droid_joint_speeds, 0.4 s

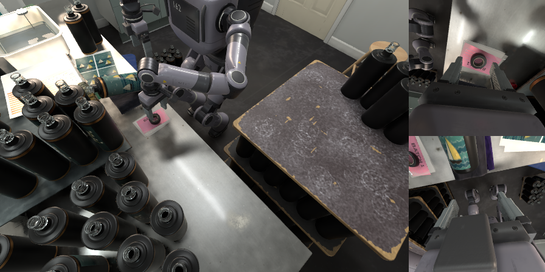R joints 118 0 -97 77 -62 89 -104, 401 47 189, 0 0 -100, 0 -100 0, 94. L joints 76 45 -62 86 81 -104 -41, 505 282 83, 2 -7 -100, 98 19 1, 64. Torso joints 225. Camera 692 775 705, -35 -39 -85, -76 65 2

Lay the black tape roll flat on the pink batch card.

[0.00, 0.00, 0.00, 0.00, 0.00, 0.00, 0.00, 0.00, 0.11, 0.58, 0.05, 0.39, 0.31, -0.13, -0.10, 0.17, 0.001]
